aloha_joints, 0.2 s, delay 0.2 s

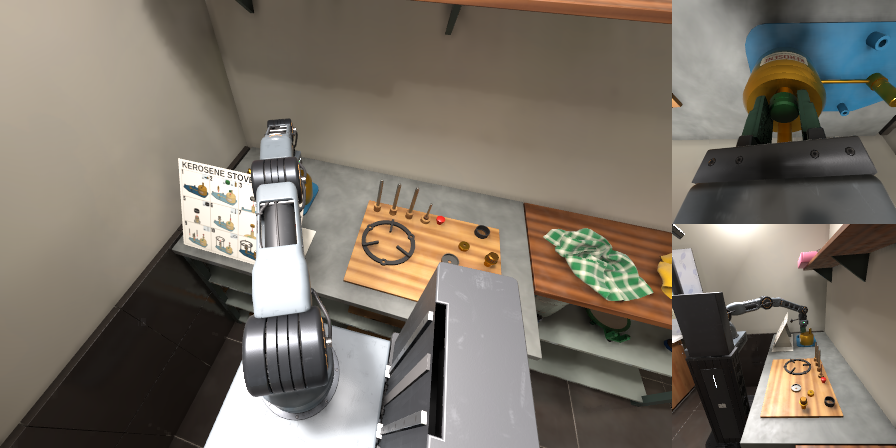R joints 67 74 38 0 67 -163, 313 -583 142, 0 0 -100, 99 10 0, 33. Torso joints 594. Base. Head -75 52. Camera -40 94 835, 16 -59 -79, -97 -26 0
[1.161, 1.300, 0.671, 0.000, 1.171, -2.837, 0.35, 0.594, 0.000, 0.000, 0.000, -1.308, 0.909]

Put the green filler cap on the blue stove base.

[1.163, 1.312, 0.663, 0.000, 1.165, -2.838, 0.31, 0.594, 0.000, 0.000, 0.000, -1.306, 0.909]
